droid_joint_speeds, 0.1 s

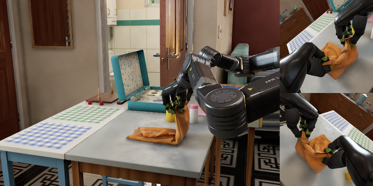R joints 71 40 -65 113 54 -69 53, 497 -60 142, -2 23 -97, 94 34 6, 3, tips 15 38 125, 21 55 126, 4 56 125, -12 49 122, -28 51 109. L joints 72 37 -66 112 53 -69 53, 498 41 142, -2 -23 -97, -93 37 -7, 1, tips 16 -34 125, 21 -51 126, 4 -49 126, -13 -46 122, -27 -48 110. Torso joints 248. Base. Camera 229 1159 460, 34 -91 -22, -94 -35 -2

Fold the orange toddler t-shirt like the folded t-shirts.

[0.00, 0.00, 0.00, 0.00, 0.00, 0.00, 0.00, 1.00, 0.000, 0.000, 0.000, 0.000, 0.000, 0.000, 0.000, 0.000, 0.000, 0.000, 0.000, 0.000, 0.000, 0.000, 0.000, 0.00, 0.00, 0.00, 0.00, 0.00, 0.00, 0.00, 1.00, 0.000, 0.000, 0.000, 0.000, 0.000, 0.000, 0.000, 0.000, 0.000, 0.000, 0.000, 0.000, 0.000, 0.000, 0.000, 0.000, 0.000, 0.000, 0.00]
